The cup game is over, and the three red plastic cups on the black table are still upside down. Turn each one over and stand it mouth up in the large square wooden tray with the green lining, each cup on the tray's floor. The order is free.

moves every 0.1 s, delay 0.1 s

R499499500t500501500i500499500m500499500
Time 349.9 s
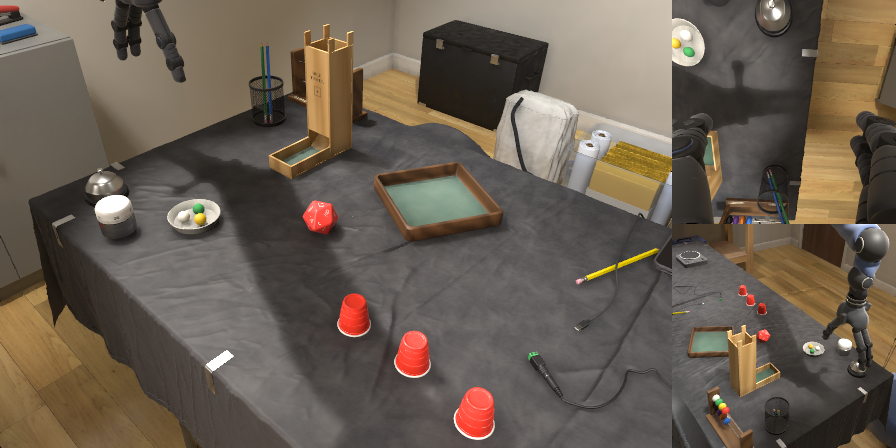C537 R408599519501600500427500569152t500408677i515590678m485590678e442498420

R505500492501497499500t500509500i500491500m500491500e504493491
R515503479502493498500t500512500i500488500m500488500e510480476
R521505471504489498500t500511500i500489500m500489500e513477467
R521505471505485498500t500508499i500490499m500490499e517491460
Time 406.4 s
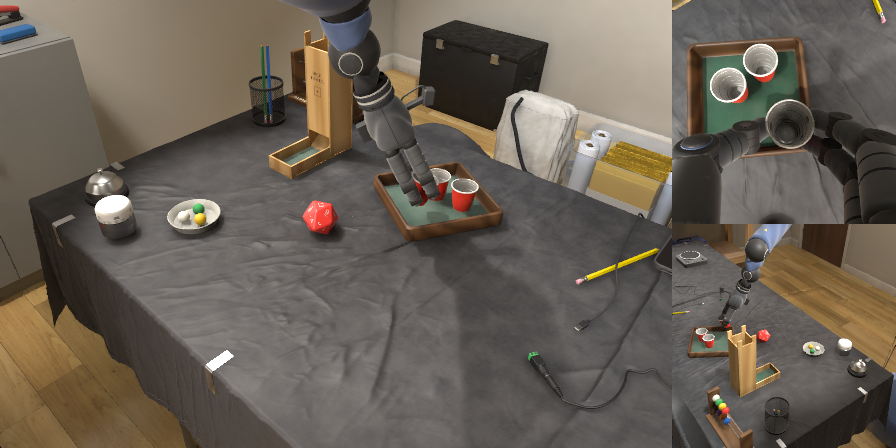C537 R534631459547588506514499401033t500475676i515533678m485530678e461503364

R501510516504491483500e502524491
R500510509505492484500e502527482
R499507502503494489500
hold
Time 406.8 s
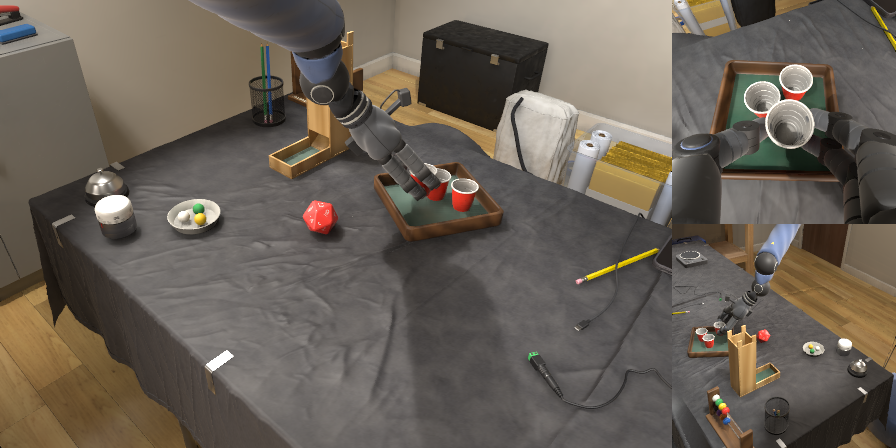C537 R535635468565574517526500404033t500475676i515533678m485529678e461510361

hold
R499500498501500499500
hold
hold
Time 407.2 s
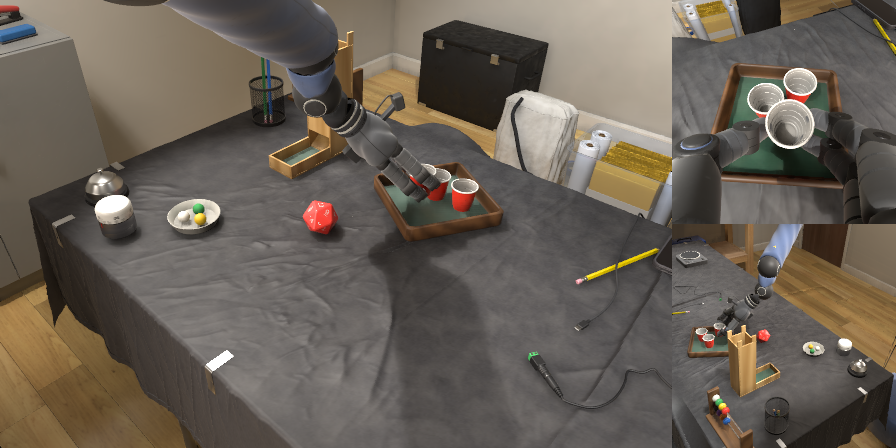C537 R535635468568571520529500404033t500475676i515533678m485529678e461512359

R499507502499500503500
R499515504498500506500
R498515503499500506500
R498511501499500503500
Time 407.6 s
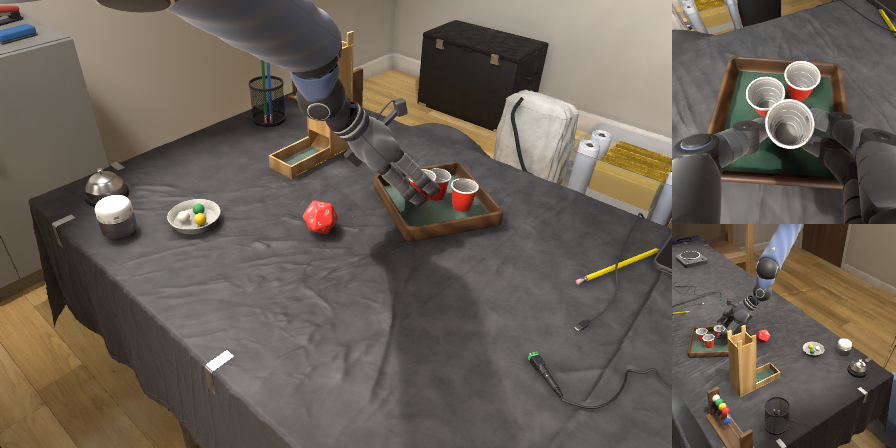C537 R536639469564574519528500404033t500475676i515533678m485529678e461513362

R498507501
R499504501
R499502500
hold
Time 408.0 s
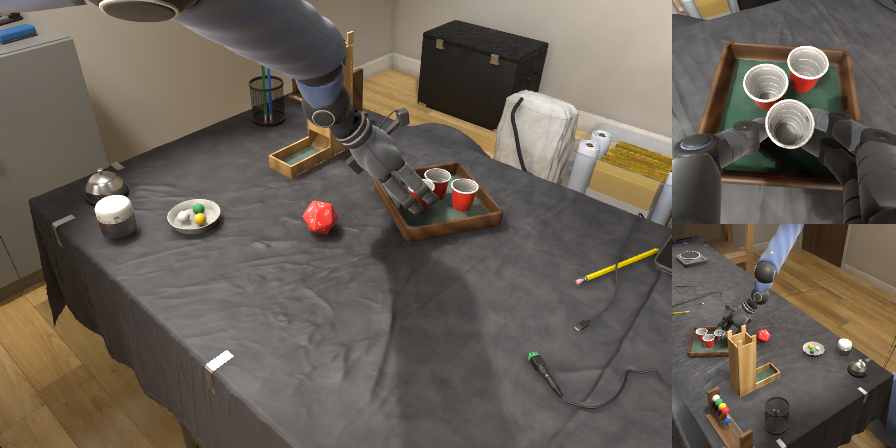C537 R536644469562576518528500404033t500475676i515533678m485529678e461516364

hold
R499498497500500501500t500503499i500498500m500497499
R500498496t500501500i500499500m500499500
R500498497t500499500i500501500m500501500
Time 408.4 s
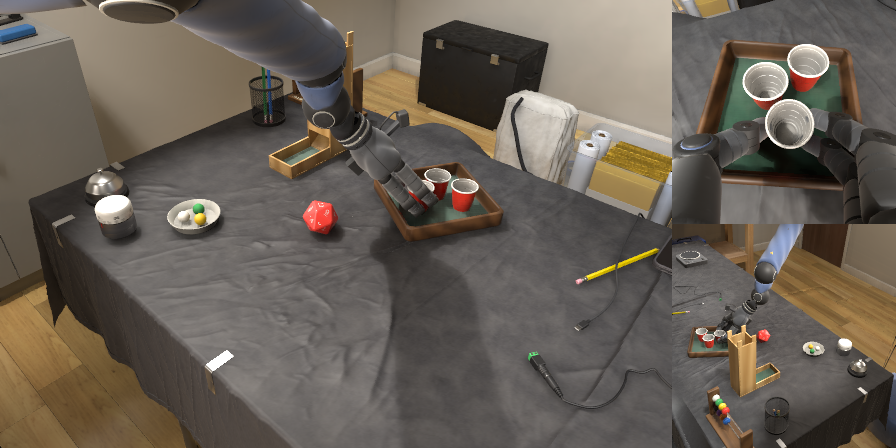C537 R536644469562576518528500404033t500475676i515533678m485529678e461516363

Rt500498500i500502500m500502500
Rt500497500i500504500m500504500
R498497500t500496500i500505500m500505500
R494487499t500486500i500510500m500509500
